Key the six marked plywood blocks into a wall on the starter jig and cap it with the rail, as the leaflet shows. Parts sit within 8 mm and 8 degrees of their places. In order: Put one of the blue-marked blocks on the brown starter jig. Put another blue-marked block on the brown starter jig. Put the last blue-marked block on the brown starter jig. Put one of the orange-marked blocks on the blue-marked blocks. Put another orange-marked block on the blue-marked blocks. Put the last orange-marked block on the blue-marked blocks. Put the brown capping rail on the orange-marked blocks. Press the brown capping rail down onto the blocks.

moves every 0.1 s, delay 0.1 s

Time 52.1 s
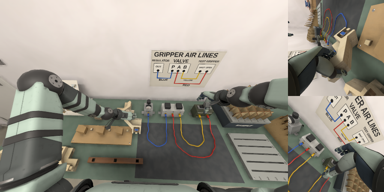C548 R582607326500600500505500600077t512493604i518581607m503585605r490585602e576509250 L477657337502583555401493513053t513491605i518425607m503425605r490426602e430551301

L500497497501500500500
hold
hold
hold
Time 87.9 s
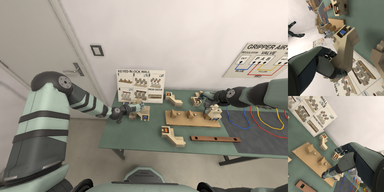C548 R582607326500600500505500600077t512493604i518581607m503585605r490585602e576509251 L492641354507550586400498509053t513492605i517427605m503426605r490426602e435554304

L499484520513499498500
L499483520514500498500e496512502
L499484519513500499500
L499486517511500499500
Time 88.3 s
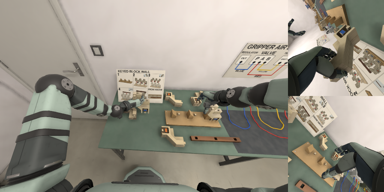C548 R582607326500600500505500600077t512493604i518581607m503585605r490585602e576509250 L492634363507533594400499508053t513492605i517427605m504426605r490426602e434558305

L500489514509500499500
L499493510507500499500
L499494507505500499500
L499495503
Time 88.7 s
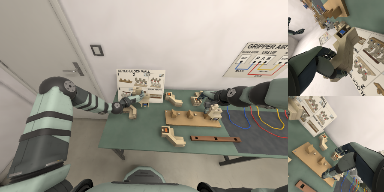C548 R582607326500600500505500600077t512493604i518581607m503585605r490585602e576509250 L492630369507521598400499508053t513492605i517427605m504426605r490426602e434560306

hold
hold
L500499498
hold
hold
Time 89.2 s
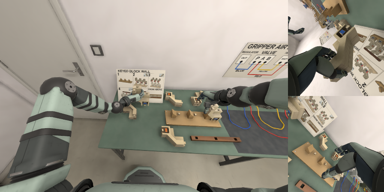C548 R582607326500600500505500600077t512493604i518581607m503585605r490585602e576509250 L492629370507520598400499508053t513492605i517427605m504426605r490426602e434560306

B500498500
B498492500
B497483499
B495474499
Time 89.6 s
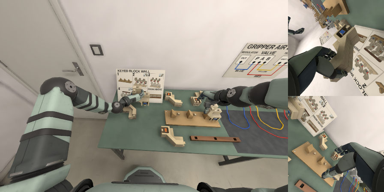C548 R582606325501600500505500600077t512493604i518581607m503585605r490585602e578509249 L493629370508520598400499508053t513492605i517427605m504426605r490426602e436560305

B493466498
B491458498
B490451498
B489445498
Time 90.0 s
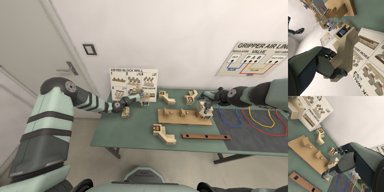C548 R582607326500600500505500600077t512493604i518581607m503585605r490585602e577509250 L493629370508520598400499508053t513492605i517427605m504426605r490426602e435560306

B489441497
B488438497
B487435497
B487434497
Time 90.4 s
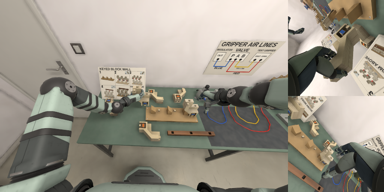C548 R582607326500600500505500600077t512493604i518581607m503585605r490585602e576509250 L492629370507520598400499508053t513492605i517427605m504426605r490426602e435560305

B487435497
Lm501515498r499506500 B487436497
B488440497
B489444497
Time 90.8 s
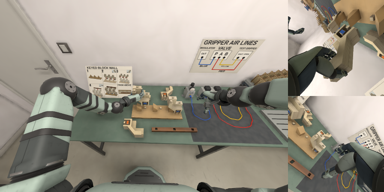C548 R581607326500600500505500600077t512493604i518581607m503585605r490585602e575509250 L492629370507520598400499508053t513492605i517427605m504426605r489426603e433560306

B490450498
B491456498
B493463498
B494471499
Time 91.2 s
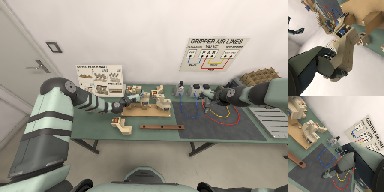C548 R581607326500600500505500600077t512493604i518581607m503585605r490585602e575509250 L492629370507520598400499508053t513492605i517427605m504426605r489426603e433560306

B496479499
B498488499
hold
hold
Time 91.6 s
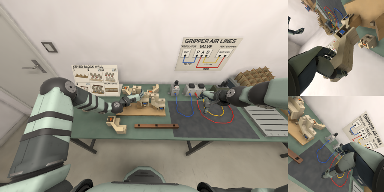C548 R581607326500600500505500600077t512493604i518581607m503585605r490585602e574509250 L491629370507520598400499508053t513492605i517427605m504426605r489426603e433560306

hold
hold
hold
hold
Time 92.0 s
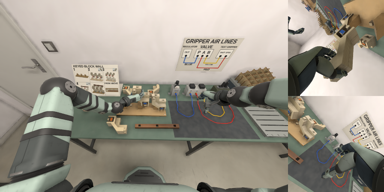C548 R582607326500600500505500600077t512493604i518581607m503585605r490585602e576509250 L492629370507520598400499508053t513492605i517427605m504426605r489426603e435560306

hold
hold
hold
L500501501
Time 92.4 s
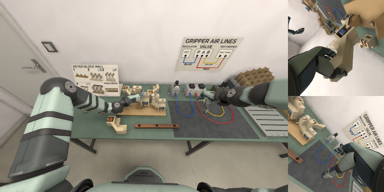C548 R582607326500600500505500600077t512493604i518581607m503585605r490585602e576509250 L492629370507520598400499508053t513492605i517427605m504426605r489426603e434560306

L501503503501499499500
L502507506502498499500
L503509507503497499500
L503513506503498499500
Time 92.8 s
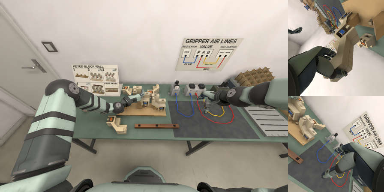C548 R582607326500600500505500600077t512493604i518581607m503585605r490585602e576509250 L493632373505517598400499505053t513492605i517427605m504426605r489426603e436565307

L502516505502498499500
L501518503
L500518501
L500516499
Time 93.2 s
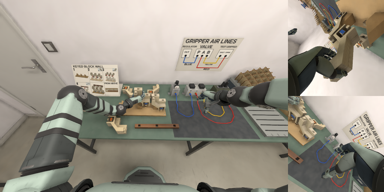C548 R582607326500600500505500600077t512493604i518581607m503585605r490585602e576509250 L494640375503516599400500503053t513492605i517427605m504426605r489426603e438573309

L500513498
L500509498
L499506498
hold
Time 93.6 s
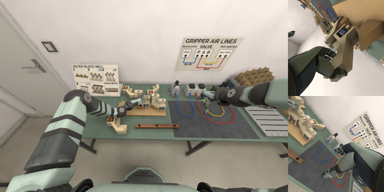C548 R582607326500600500505500600077t512493604i518581607m503585605r490585602e576509250 L494645375503516599400500503053t513492605i517427605m504426605r489426603e439578309

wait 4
L500498499
hold
hold
L500498498
hold
hold
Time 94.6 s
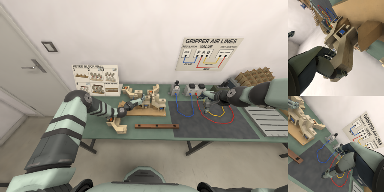C548 R582607326500600500505500600077t512493604i518581607m503585605r490585602e576509250 L494645374503516599400500503053t513492605i517427605m504426605r489426603e439578309

L499500499
L499501499501500499500
L498503499
L498504499
L498504499
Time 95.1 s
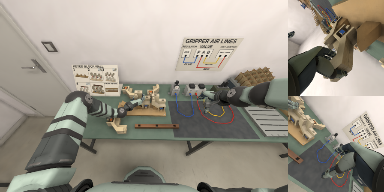C548 R582607326500600500505500600077t512493604i518581607m503585605r490585602e576509250 L494646375503515599400500503053t513492605i517427605m504426605r489426603e439580309

L498504499
L499503499
L500503498
L500503498t503457486i500526496m499515497r501506499
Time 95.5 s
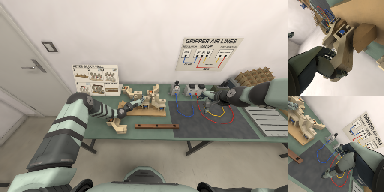C548 R582607326500600500505500600077t512493604i518581607m503585605r490585602e576509250 L493648375503515599400500503053t513492605i517427605m504426605r489426603e440582309

L500503498
L500502498
L501501498
L500501499
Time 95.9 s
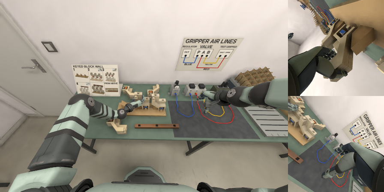C548 R582607326500600500505500600077t512493604i518581607m503585605r490585602e576509250 L493650375503515599400500503053t513492605i518427605m503426605r490426602e440584309

hold
L499500499
hold
L500500498
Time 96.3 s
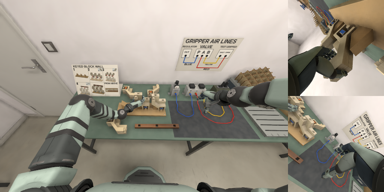C548 R582607326500600500505500600077t512493604i518581607m503585605r490585602e576509250 L493651375503515599400500503053t513492605i518427605m503426605r490426602e440584309

L500500498
L499500499
L499500499
L499501499
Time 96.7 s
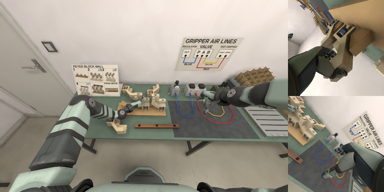C548 R582607326500600500505500600077t512493604i518581607m503585605r490585602e576509250 L493651375503515599400500503053t513492605i518427605m503426605r490426602e440585309

L500501499
L500501499
hold
L500500499
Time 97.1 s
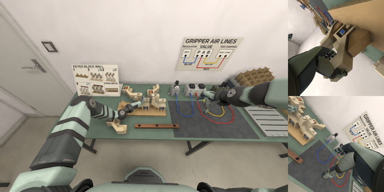C548 R582607326500600500505500600077t512493604i518581607m503585605r490585602e576509250 L493653375503515599400500503053t513492605i518427605m503426605r490426602e441586309

L500500499
L500500498
L499500498
L499500498
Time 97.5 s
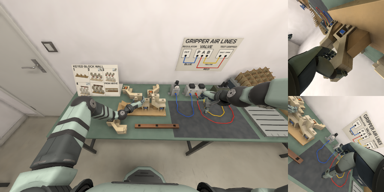C548 R582607326500600500505500600077t512493604i518581607m503585605r490585602e576509250 L493653375503515599400500503053t513492605i518427605m503426605r490426602e441587309

L499500498
L500501498
hold
L499500499
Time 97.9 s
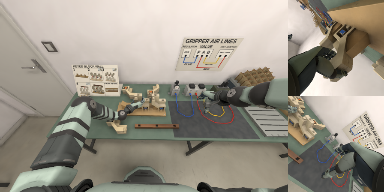C548 R582607326500600500505500600077t512493604i518581607m503585605r490585602e576509250 L493654375503515599400500503053t513492605i518427605m503426605r490426602e441587309

L499500498t504457486r500507500
L499501498
hold
L499501499
hold
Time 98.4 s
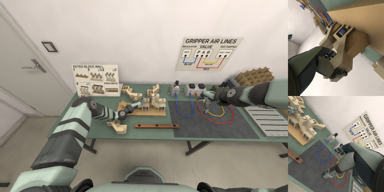C548 R582607326500600500505500600077t512493604i518581607m503585605r490585602e576509250 L493654375503515599400500503053t513492605i518427605m503426605r490426602e441588309

L499502499
hold
hold
hold
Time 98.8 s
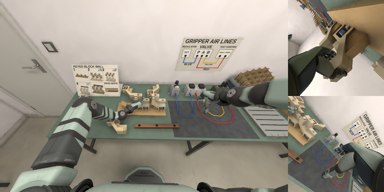C548 R582607326500600500505500600077t512493604i518581607m503585605r490585602e576509251 L493654375503515599400501503054t512493605i517427605m503426605r489426602e441588309

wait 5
L499501499t502477496i499513499m501508499r500503500
L499500499t501500500i500501500m500501500r500501500
L499499499t500501500i500499500m500499500r500499500
L499498499
Lt500499500i500499500m500499500r500498500
L499498499t500499500i500499500m500499500
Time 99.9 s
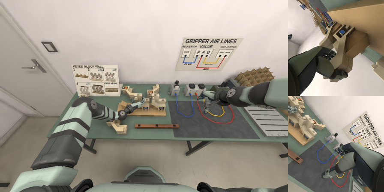C548 R582607326500600500505500600077t512493604i518581607m503585605r490585602e576509250 L493654375503515599400501503058t512495604i517424605m503424605r489424602e441588309

Lt500504499i500495500m500495500r500495500
Lt500508499i500491500m500491500r500492500
Lt500511500i500490500m500489500r500490500
L500499499t500509500i500492499m500490500r500491500
Li500496499r500494500
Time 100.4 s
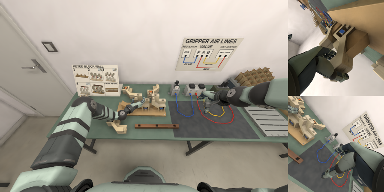C548 R582607326500600500505500600077t512493604i518581607m503585605r490585602e576509250 L493654375503515599400501503078t512504604i518413605m503414605r489414602e441587309

Lm501499500
Li501500500r500501500
L500496494498500500500t500500501i500501501m500503500e495495500
L500491489496500500500i500502501m500503500r500503500
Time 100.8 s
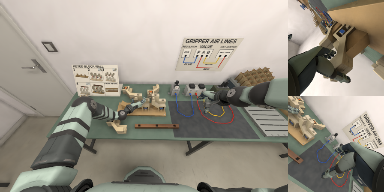C548 R582607326500600500505500600077t512493604i518581607m503585605r490585602e576509250 L493653374503516599400501503080t512508604i518412605m503412605r489412602e440586309

L500485484493500500500i500503501m500503500r500502500
L500481480491500500500r500502500
L500478476489500500500i500501500
L500477472488500500500
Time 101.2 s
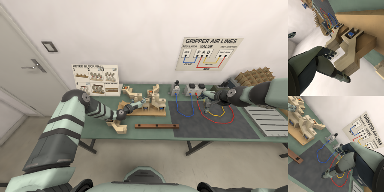C548 R582606326500600500505500600077t512493604i518581607m503585605r490585602e576509250 L494647366503528596400501503080t512507604i518415606m503414605r489414602e437573309

L498476470487499500500
L496477472487497499500
L494479477487494496500
L492481483486490493500
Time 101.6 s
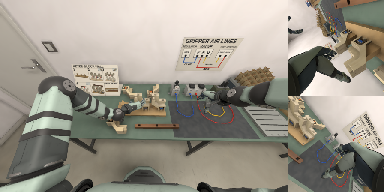C548 R582607326500600500505500600077t512493604i518581607m503585605r490585602e576509250 L492638355500546589400503498080t512507604i518415605m503414605r489414602e433555304

L491484489487488492500
L490486493488487492500e491479488
L490488494489486492500
L490488495490486492500
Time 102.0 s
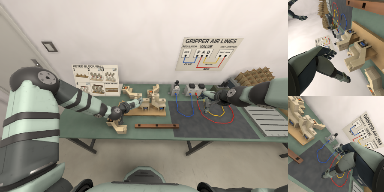C548 R582607326500600500505500600077t512493604i518581607m503585605r490585602e576509250 L488633351491562578403513478080t512507604i518415605m503415605r489414602e430546299

L490490496490486492500
L490491497490486492500
L490492498491485491500
L489492498491485491500
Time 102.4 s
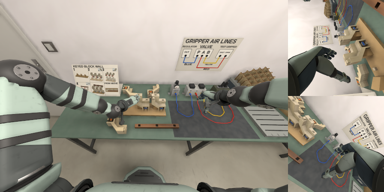C548 R582607326500600500505500600077t512493604i518581607m503585605r490585602e576509250 L483629350484573566412519457080t512507604i518415605m503415605r489414602e429539295

L489492499491485492500
L490492500491485492500
L490493500491485492500
L490492500491484491500
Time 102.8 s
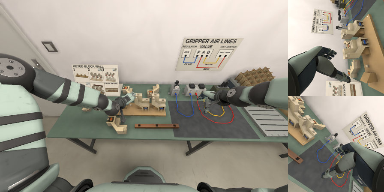C548 R582607326500600500505500600077t512493604i518581607m503585605r490585602e576509250 L479627350480583552426522436080t512507604i518415605m503415605r489414602e430534292

L489492499491484491500
L489493498491485492500
L488493499491485492500
L487493500492485492500
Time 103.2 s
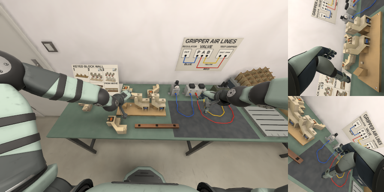C548 R582607326500600500505500600077t512493604i518581607m503585605r490585602e576509250 L474624349481592535445520419080t512507604i518415605m503415605r489414602e430530288

L487492500493484491500e495497496
L488493500493484491500
L488494501493484492500
L488496501494484492500
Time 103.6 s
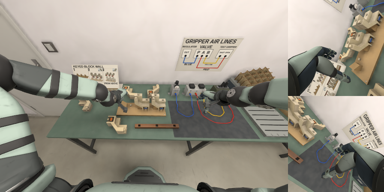C548 R582607326500600500505500600077t512493604i518581607m503585605r490585602e576509251 L469622350487597521468516407080t512507604i518415605m503415605r489414602e429529286

L489496500495484492500
L488497499495483493500
L487497498496483493500
L487498498497483493500
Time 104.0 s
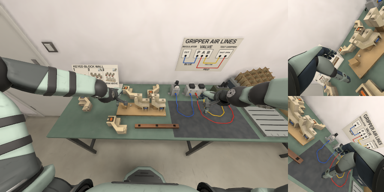C548 R582607326500600500505500600077t512493604i518581607m503585605r490585602e576509251 L464621349494599512494511401080t512507604i518415605m503415605r489414602e428528285

L487498498498482493500
L488499498498482494500
L488499498499482494500
L488500498499482495500
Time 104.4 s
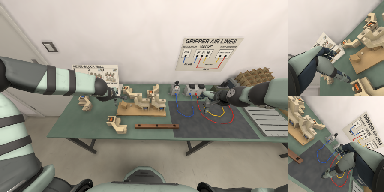C548 R582607326500600500505500600077t512493604i518581607m503585605r490585602e576509251 L459621349501600508521508403080t512507604i518415605m503415605r489414602e429527285

L488500498500482495500
L488501498501481495500
L488501498502481496500
L488502499502482497500
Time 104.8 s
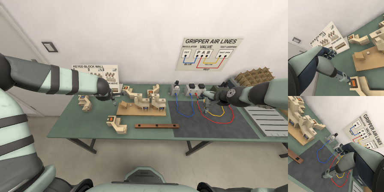C548 R582607326500600500505500600077t512493604i518581607m503585605r490585602e576509251 L455621349506599510547506412080t512507604i518415605m503415605r489414602e431527286

L488503499502482497500
L487504498502481497500e506506508
L487503497503481498500
L487503497503481498500
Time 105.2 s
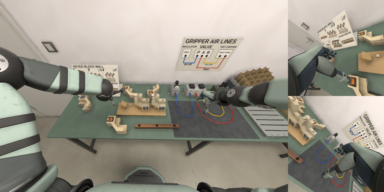C548 R582607326500600500505500600077t512493604i518581607m503585605r490585602e576509250 L449623349507599515570506428080t512507604i518415605m503415605r489414602e434529289

L488503497503481497500
L488503497503481497500
L487503497502482498500
L487503497502482498500
